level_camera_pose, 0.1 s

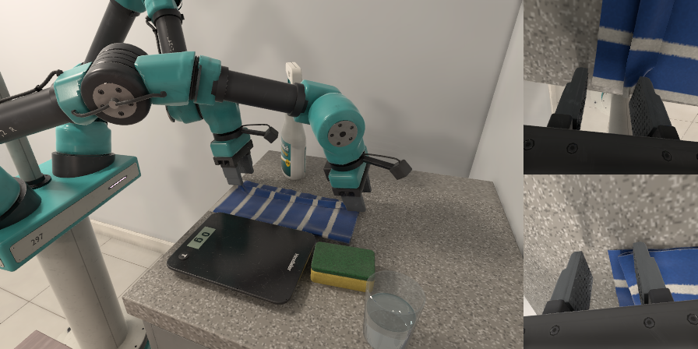R 190 360 571, 35 92 17, -42 32 -85, 44. L -65 359 685, 18 98 1, -44 9 -89, 44. Camera 390, -2 47 88, 100 4 0
R547590393535592517458532415044 L484590421518598501456509411044

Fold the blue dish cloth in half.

R549590395538590521459536416044 L485590423519598501456509411044
